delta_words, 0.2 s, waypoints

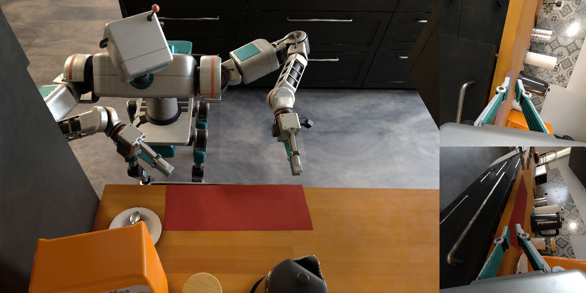R -165 843 596, 79 36 -49, 31 -93 -19, 16. L 250 846 602, 12 27 -96, 3 -96 -27, 16. Camera 1791, 0 77 63, 100 0 0

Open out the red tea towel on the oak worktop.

R left 11 up 6 away 15 tipaway 0 L left 3 up 7 away 18 tipaway 0
